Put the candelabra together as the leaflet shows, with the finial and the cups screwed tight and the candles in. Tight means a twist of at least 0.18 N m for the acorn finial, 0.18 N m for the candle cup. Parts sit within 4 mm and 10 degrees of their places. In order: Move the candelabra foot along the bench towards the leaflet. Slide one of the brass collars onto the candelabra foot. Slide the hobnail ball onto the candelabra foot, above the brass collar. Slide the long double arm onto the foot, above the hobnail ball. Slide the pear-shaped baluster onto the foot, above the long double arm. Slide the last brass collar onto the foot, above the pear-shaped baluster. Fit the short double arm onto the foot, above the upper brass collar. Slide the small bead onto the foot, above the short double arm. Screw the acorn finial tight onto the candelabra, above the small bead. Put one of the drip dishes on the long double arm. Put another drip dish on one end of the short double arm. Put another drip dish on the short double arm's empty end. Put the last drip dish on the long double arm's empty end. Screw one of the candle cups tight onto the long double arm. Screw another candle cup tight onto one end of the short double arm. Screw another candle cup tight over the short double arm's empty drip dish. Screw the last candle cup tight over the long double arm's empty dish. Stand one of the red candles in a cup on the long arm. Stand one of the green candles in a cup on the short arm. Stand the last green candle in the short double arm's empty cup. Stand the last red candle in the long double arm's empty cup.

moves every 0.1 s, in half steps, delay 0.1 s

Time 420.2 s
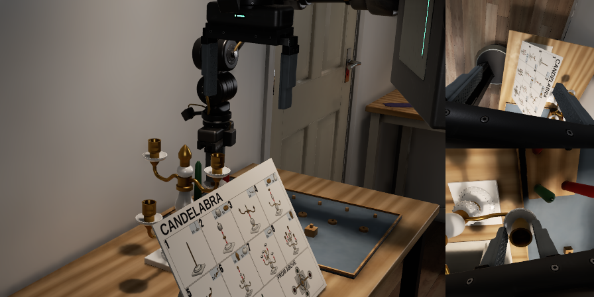C517 R497633613500600500529500596039e523526652 L507551469500600500417500555110e538467417

R501500502500386500500e502506503
R500498500500384500500
R503500501500384500500e501504502
R499498498500384500500
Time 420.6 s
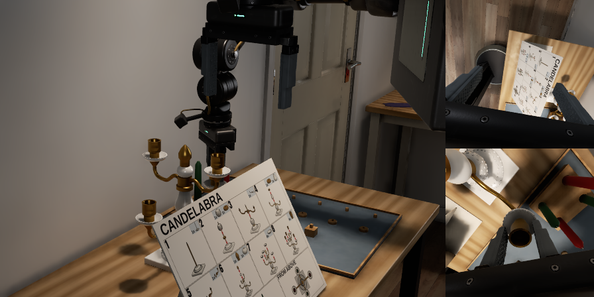C517 R497633613500600500452500588039e523526653 L507551469500600500417500555110e538467418

R500500500500384500500e500500500
R499500498500384500500e501506502
R501500502500384500500
R501500502499386498500e500500500
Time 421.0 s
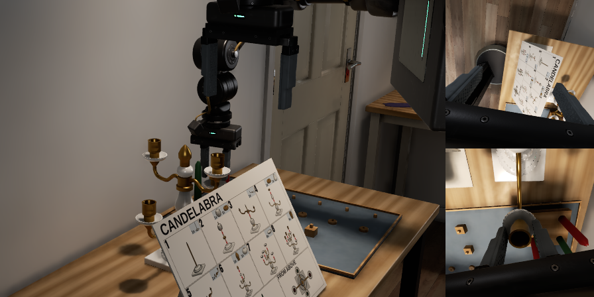C517 R497633612500600500403500526039e523526653 L507551469500600500417500555110e538468418

R500498500500384500500
R502500499500386500500
R500500500500408500500
R500500500500452500500
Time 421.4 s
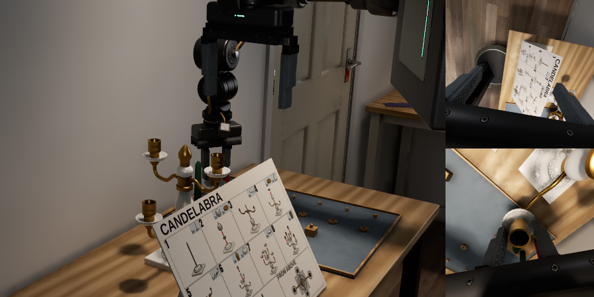C517 R497633612500600500413500450039e523525652 L507551469500600500417501555110e538467418

R500500500500484500500
hold
R501498502500500500479
hold
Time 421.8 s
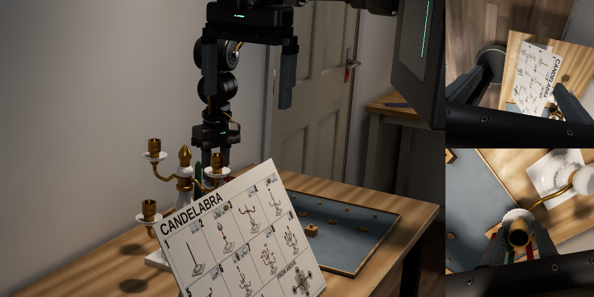C517 R497633612500600500421500439039e523524651 L507551469500600500417500555110e538467418

R500500500
hold
R499500498500526500500
R499500498500568500500
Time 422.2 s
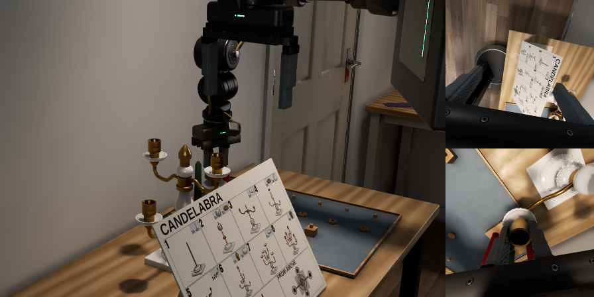C517 R497633613500600500420500440029e523524652 L507551469500600500417500555110e538467418

R499500498500602500500
R499500498500616500500
R499500498500618500500
R499500498498618501500
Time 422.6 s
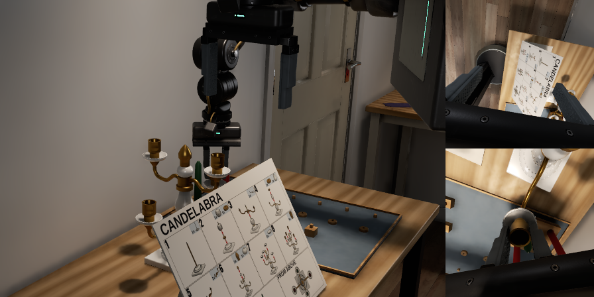C517 R497633613500600500400500504029e524527653 L507551469500600500417500555110e538467418

R499500498498618501500
R499500498500618500500
R501500497500616500500
R501500497500618500500
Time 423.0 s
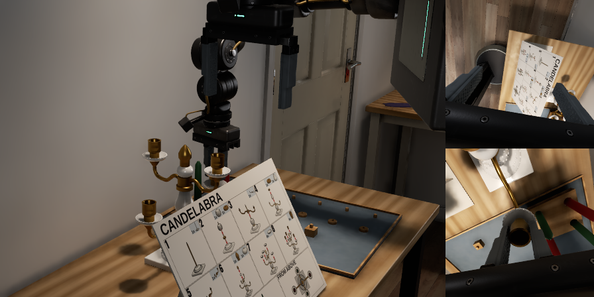C517 R497633613500600500434500575029e526532655 L507551469500600500417500555110e538467418

R501500497500618500500e505514504
R501500497500618500500
R501500497500616500500
R501500497500618500500
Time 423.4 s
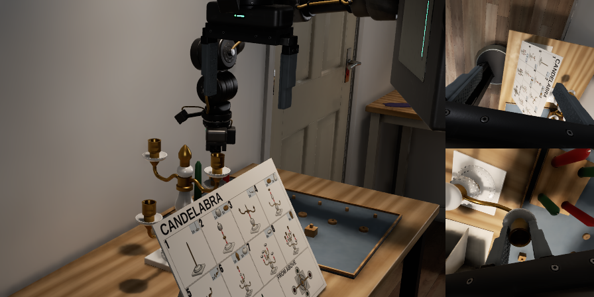C517 R497633613500600500509500600029e527535656 L507551469500600500417500555110e538467418

R501500497500618500500
R501500497500618500500
R501500497500618500500e504508502
R501500497500618500500e495492496
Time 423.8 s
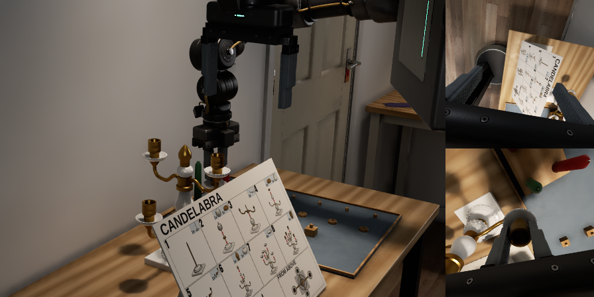C517 R497633613500600500579500562029e529540657 L507551469500600500417500555110e538467418

R499500496500616500500
R498500497500616500500e499502498
R498500497500618500500e499500498
R498500497500618500500
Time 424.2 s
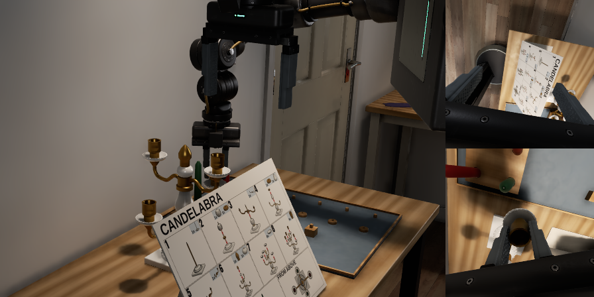C517 R497633613500600500599500486029e529540657 L507551469500600500417500555110e538468418

R498500497500618500500e499500498
R498500497500618500500e499498498
R498500497500618500500
R498500497500616500500e500498500
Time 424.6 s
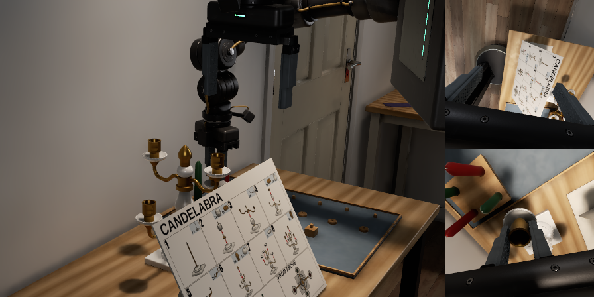C517 R497633613500600500557500418029e529539657 L507551469500600500417500555110e538467418

R497500499500618500500e496494498
R497500499500618500500
R497500499500594500500
R497500499500552500500
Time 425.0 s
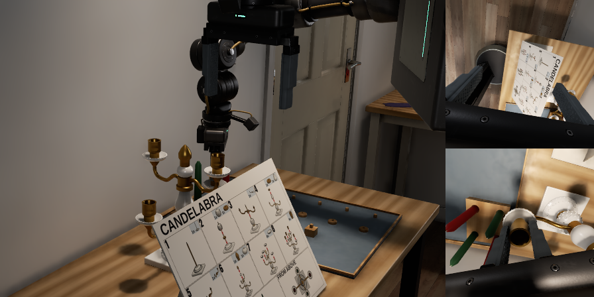C517 R497633613500600500482500402029e529540657 L507551469500600500417500555110e538468418

hold
hold
hold
R497500499500498500515
R497500499500498500510
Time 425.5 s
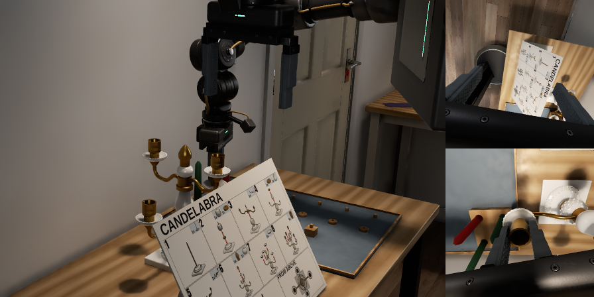C517 R497633613500600500468500405029e529541658 L507551469500600500417500555110e538467418

hold
hold
R500500500500476500500
R502500499500432500500e492484496
